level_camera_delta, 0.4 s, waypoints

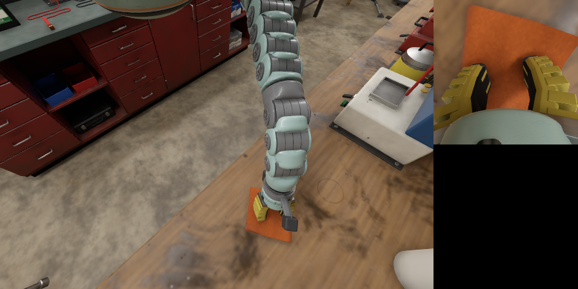R 147 504 102, 6 95 -31, -98 0 -17, 39. Camera 522, 0 85 52, 100 0 0

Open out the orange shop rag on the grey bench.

R510503539500477501498
